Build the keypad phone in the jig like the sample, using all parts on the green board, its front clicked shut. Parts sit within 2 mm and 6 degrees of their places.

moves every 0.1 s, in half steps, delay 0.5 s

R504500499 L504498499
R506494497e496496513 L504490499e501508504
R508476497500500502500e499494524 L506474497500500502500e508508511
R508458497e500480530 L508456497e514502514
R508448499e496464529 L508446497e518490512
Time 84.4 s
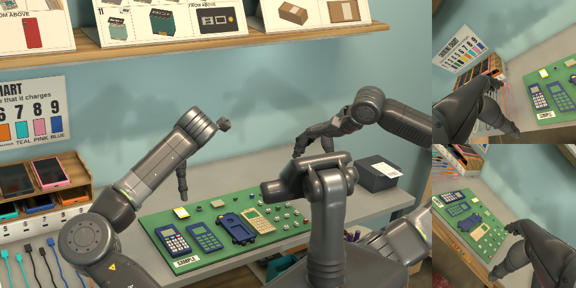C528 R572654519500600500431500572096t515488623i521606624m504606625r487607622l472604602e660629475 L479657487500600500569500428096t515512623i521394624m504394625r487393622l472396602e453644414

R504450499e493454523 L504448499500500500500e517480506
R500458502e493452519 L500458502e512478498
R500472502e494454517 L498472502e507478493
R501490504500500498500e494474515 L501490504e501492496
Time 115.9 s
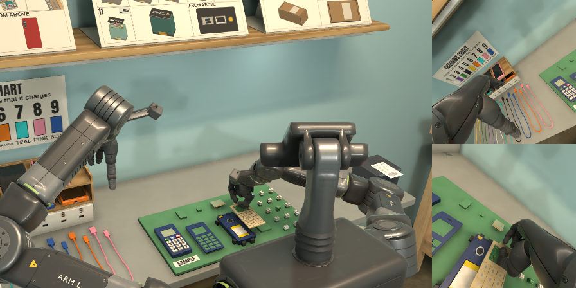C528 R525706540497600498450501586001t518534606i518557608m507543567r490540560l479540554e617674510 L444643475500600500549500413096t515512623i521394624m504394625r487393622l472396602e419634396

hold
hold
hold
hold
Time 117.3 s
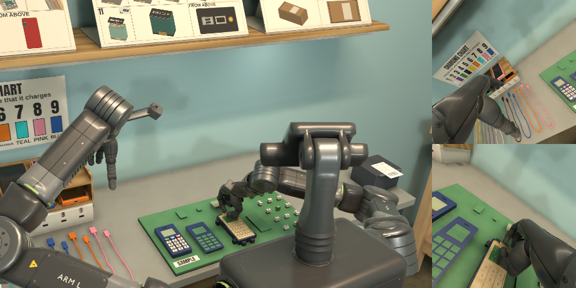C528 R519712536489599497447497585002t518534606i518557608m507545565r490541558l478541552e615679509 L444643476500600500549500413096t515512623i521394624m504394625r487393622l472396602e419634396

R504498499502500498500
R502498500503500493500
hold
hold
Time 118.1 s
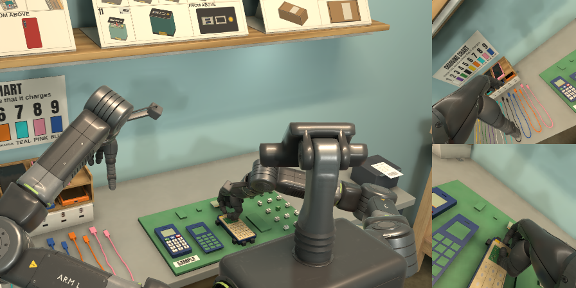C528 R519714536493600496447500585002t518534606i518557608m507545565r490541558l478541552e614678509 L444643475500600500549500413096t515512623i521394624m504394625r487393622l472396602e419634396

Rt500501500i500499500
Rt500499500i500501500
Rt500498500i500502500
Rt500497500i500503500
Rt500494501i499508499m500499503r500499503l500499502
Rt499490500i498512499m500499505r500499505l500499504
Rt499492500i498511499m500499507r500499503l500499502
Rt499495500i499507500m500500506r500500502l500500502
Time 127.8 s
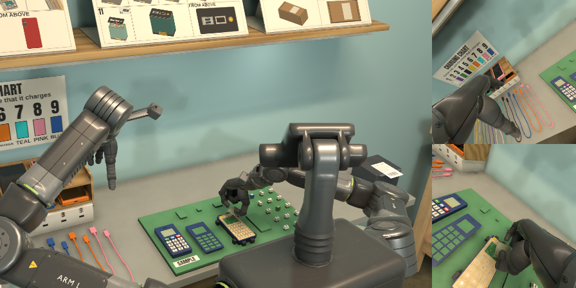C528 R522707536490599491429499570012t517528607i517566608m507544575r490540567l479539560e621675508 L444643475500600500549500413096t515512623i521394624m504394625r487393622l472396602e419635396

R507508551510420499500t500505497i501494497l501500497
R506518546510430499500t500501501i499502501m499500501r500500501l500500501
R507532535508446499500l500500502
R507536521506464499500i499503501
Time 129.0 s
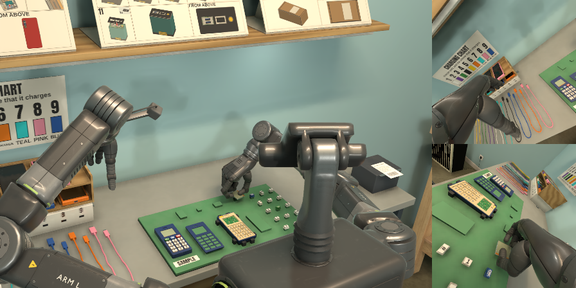C528 R526713562500600500414499450006t517532607i518563608m506544574r490540566l479539560e587669514 L444643476500600500549500413096t515512623i521394624m504394625r487393622l472396602e419635396

hold
hold
R502486498t501498500i500502500
R501476496500504500500t500492501i499507500
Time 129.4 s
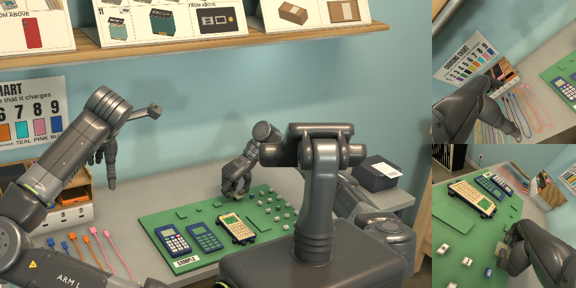C528 R526713562500600500414500450007t517531607i518562608m506544574r490540566l479539560e587669514 L444643476500600500549500413096t515512623i521394624m504394625r487393622l472396602e419635396

R498468488500518502500t500492500i499507500
R497470478500538502500t499491500e572512498
R495476466501560504500t499494500e600520492
R494484456501572506500t499496500e607520485
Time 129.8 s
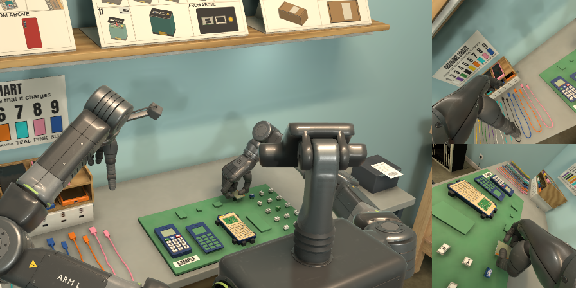C528 R526713562500600500414500450007t517531606i518562608m506544574r490540566l479539560e587669514 L444643476500600500549500413096t515512623i521394624m504394625r487393622l472396602e419635396

R491490453499578508500
R489494451499580508500t500500499
R489498449499582508500t500502499e558516482
R488500447499582506500e530538482
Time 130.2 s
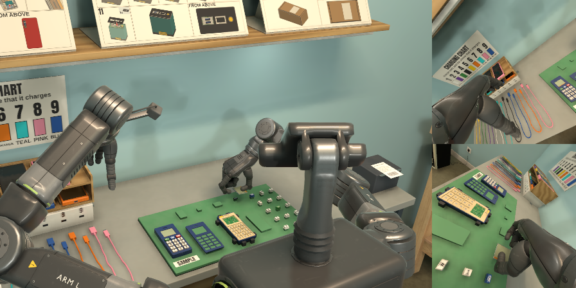C528 R525708560499600500406500466020t517522606i517569608m506544574r490540566l479539560e595670514 L444643476500600500549500413096t515512623i521394624m504394625r487393622l472396602e419635396

R487498449499584508500t501503499e499560482
R487500449499590508500t500502500e476560487
R486504447499594508500t500502500e455548494
R490512455501580506500
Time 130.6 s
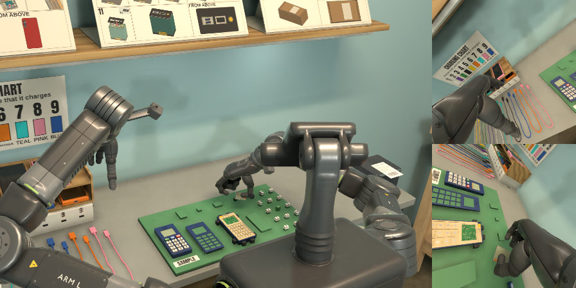C528 R523706551496600502402495520022t517520606i517570608m506544574r490540566l479539560e615673511 L444643475500600500549500413096t515512623i521394624m504394625r487393622l472396602e419634396

R491520467501558504500t500501501
R497520480500534502500
hold
hold
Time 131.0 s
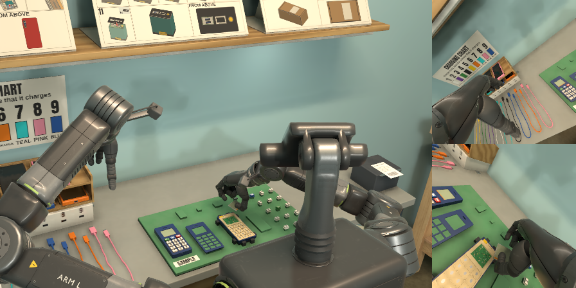C528 R521707540493600505431491572019t517523605i517570608m506544574r490540566l479539560e617682507 L444643476500600500549500413096t515512623i521394624m504394625r487393622l472396602e419634396

R500498500500500498500
hold
hold
R502498498
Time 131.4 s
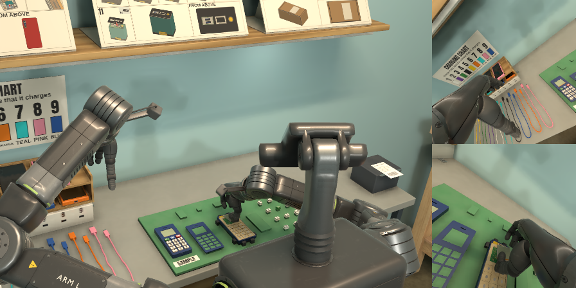C528 R519710535491599509462489592018t517524606i517570608m506544574r490540566l479539560e609689506 L444644476500600500549500413096t515512623i521394624m504394625r487393622l472396602e419634396

hold
hold
R506498499497488496500t500498500i500502499
R510498499493476493500
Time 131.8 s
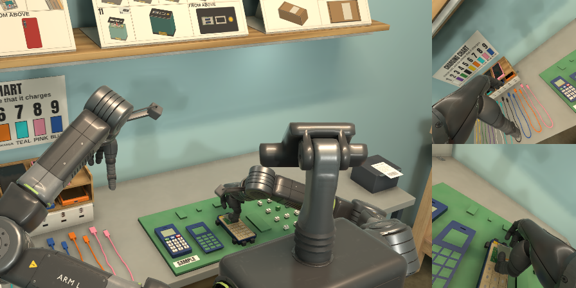C528 R519710535492599509462489592018t517524606i517570608m506544574r490540566l479539560e608689506 L444643476500600500549500413096t515512623i521394624m504394625r487393622l472396602e419634396

R514498498493468491500i500502500
R514498496493466491500
R512498496493470493500
R508496499493478495500
hold
R502498498500496500500
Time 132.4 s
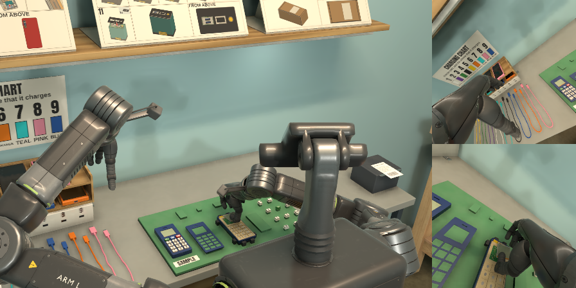C528 R520711535494600506454492589020t517522606i517571607m506544574r490540566l479539560e610688507 L444643475500600500549500413096t515512623i521394624m504394625r487393622l472396602e419634396

R502498498
hold
hold
R502506500500500498500
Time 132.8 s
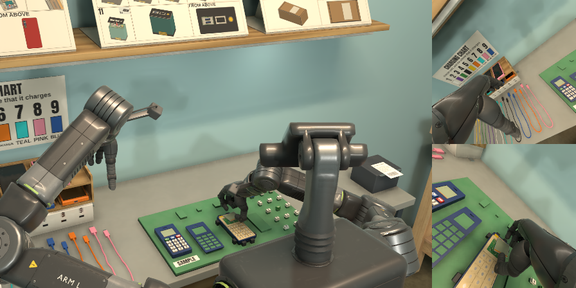C528 R522711534499600500437499578021t517522606i517572608m506544574r490540566l479539560e614686507 L444643476500600500549500413096t515512623i521394624m504394625r487393622l472396602e419634396

R502512500
R502514498
R502508498
R502504498
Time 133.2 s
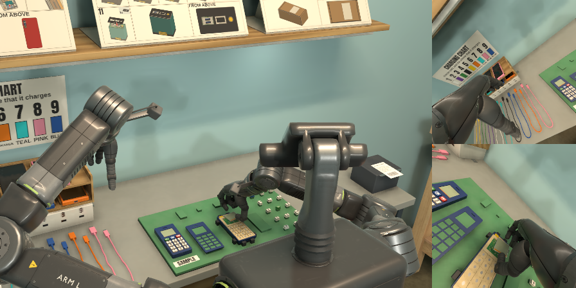C528 R522710534499600500435499576021t517522606i517572608m506544574r490540566l479539560e614685507 L444643475500600500549500413096t515512623i521394624m504394625r487393622l472396602e419634396

hold
hold
hold
Rt500505500i500495500
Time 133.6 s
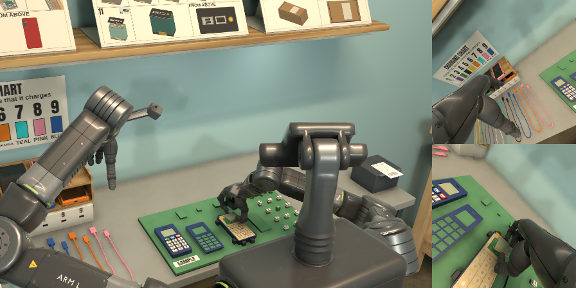C528 R523713534500600500435500576021t517522606i517572608m506544574r490540566l479539560e614686506 L444643476500600500549500413096t515512623i521394624m504394625r487393622l472396602e419634396

hold
Ri500495500
Ri500500499
Rt500498500i500499499
Rt500499499i501496498m500500499r500500499l500500499
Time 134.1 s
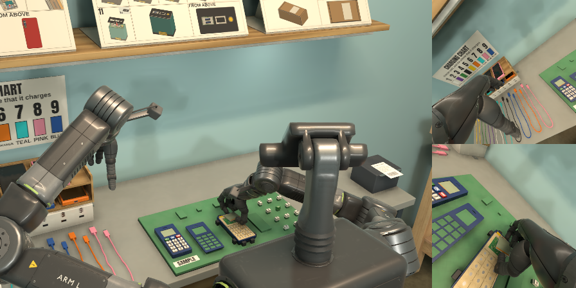C528 R523713534500600500436500576021t517522606i517572608m506544574r490540566l479539560e614686506 L444643476500600500549500413096t515512623i521394624m504394625r487393622l472396602e419634396

Rt500501499i501494498m501500497r500500497l501500497
hold
Rm500500497r500500497
Rm500500497r500500497l501501498
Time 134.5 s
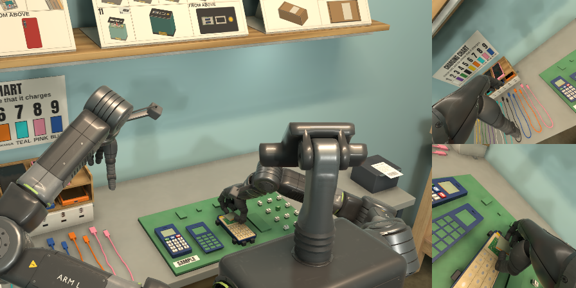C528 R523713534500600500436500576015t517526606i517570608m506544574r490540566l479539560e614686506 L444643476500600500549500413096t515512623i521394624m504394625r487393622l472396602e419634396

R501494496m500500497r500500497l501501498
R501484496m500500497r500500497l500500498
R501472492498504502500m500500497r500500497l500500498
R498458486492516503500m500500497l500500498
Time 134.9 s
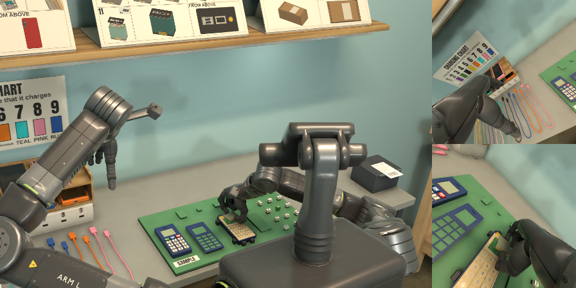C528 R523713534500600500436500577015t517526606i517569608m507544572r490540564l479539557e614686506 L444644476500600500549500413096t515512623i521394624m504394625r487393622l472396602e419634396

R497472480488524504500m500500497r500501498
R495506479486526504500l500501499
R497528480490520503500l500501499
Rt500501500i500496500r500501499e498506498
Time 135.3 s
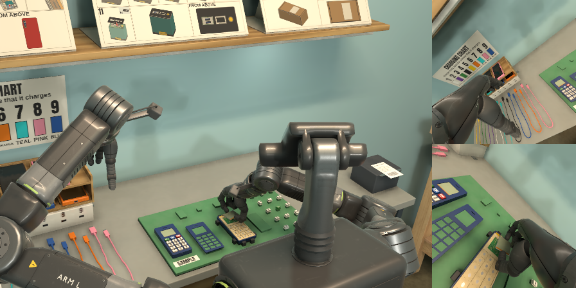C528 R523712534500600500436500577015t517526606i517569608m506544568r490540561l479540555e614686507 L444643476500600500549500413096t515512623i521394624m504394625r487393622l472396602e419634396

R502498500500500500500t500502500i500497500r500501499
hold
Rt500503500i500497500
Rt501503500
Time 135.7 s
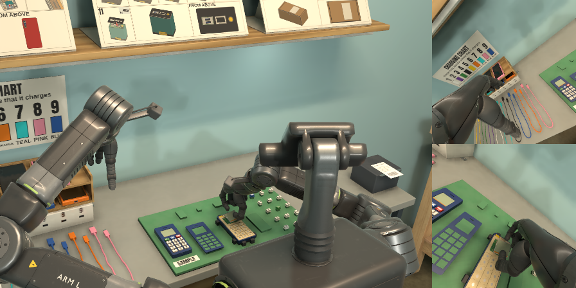C528 R522710531497600492448505585013t517527606i518566606m506544565r490541558l478540553e611686507 L444643476500600500549500413096t515512623i521394624m504394625r487393622l472396602e419634396

Ri500498500
Rt501500501i500501501m500499505r500499505l501499504
Rt500504501i500497502m500499510r500498509l501498507
Ri500497501m500500509
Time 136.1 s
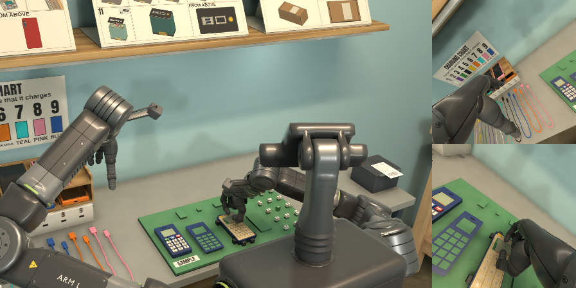C528 R522711531497600492450505586009t517529606i518562606m506544565r490542557l478541552e611686507 L444643476500600500549500413096t515512623i521394624m504394625r487393622l472396602e419635396

Rt500504500i501495500
Rt500503500i501494500
hold
Rt500502500i501495500
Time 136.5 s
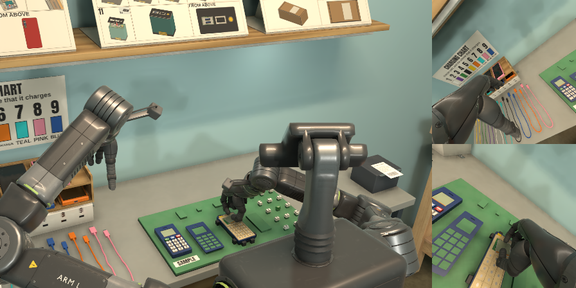C528 R522711531497600492450505586006t518531606i518561607m506543567r490541560l479540554e611686507 L444643475500600500549500413096t515512623i521394624m504394625r487393622l472396602e419635396

Rt500499500i500501500
R502496498504492499500t500494500i499511500
R502496500506484499500t499489499i497517500
R504498499510478497500t499487500i498516500
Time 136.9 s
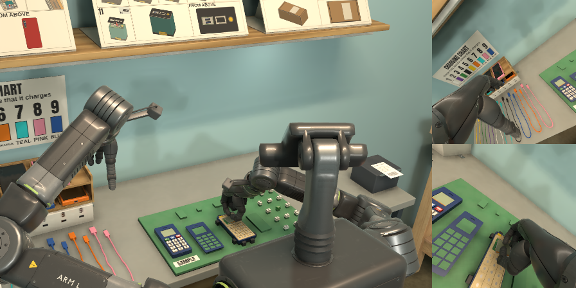C528 R522711531497600492450505586000t518536607i519555608m506544574r490540566l479539559e611686507 L444643476500600500549500413096t515512623i521394624m504394625r487393622l472396602e419635396

R506498501510478497500t499491500i498509499
R504498501508480499500
R504498499506486499500t500498500
R502498500504492499500
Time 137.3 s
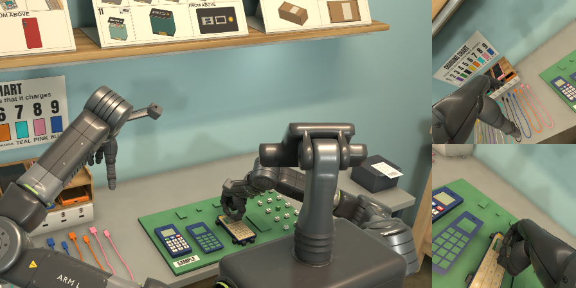C528 R522710531497600493447504584003t518534607i519559608m506544574r490540566l479539559e611686507 L444643476500600500549500413096t515512623i521394624m504394625r487393622l472396602e419635396

R502498498502496500500
hold
R502498498
hold
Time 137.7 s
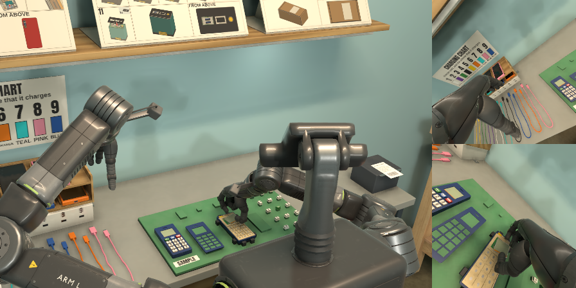C528 R522711531499600499435501576020t517523606i517571607m506544574r490540566l479539559e614685507 L444643476500600500549500413096t515512623i521394624m504394625r487393622l472396602e419635396

hold
R502504500
R502510500
R502514500
R500510498
hold
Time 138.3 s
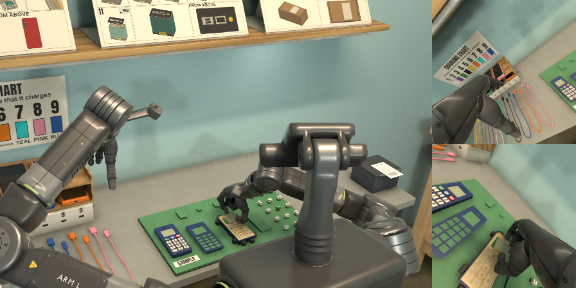C528 R522711531500600500433500574020t517522606i517571607m506544574r490540566l479539559e615685507 L444643476500600500549500413096t515512623i521394624m504394625r487393622l472396602e419635396

R502500498
hold
hold
hold
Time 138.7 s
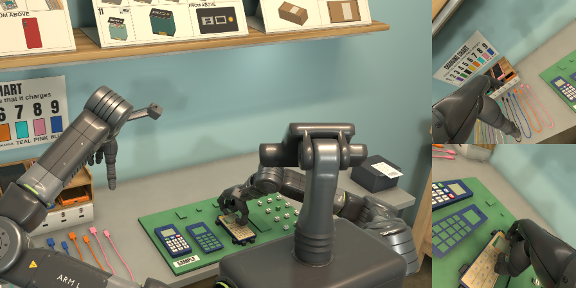C528 R523713531500600500433500574020t517522606i517571607m506544574r490540566l479539559e615686506 L444643476500600500549500413096t515512623i521394624m504394625r487393622l472396602e419635396

Rt500505500i500495500
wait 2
Rt500499500i500499500
Rt500500499i500498499m500500499r500500499
Rt500501499i500497499m500500497r500500497l500500498
Rt500503499i500496499
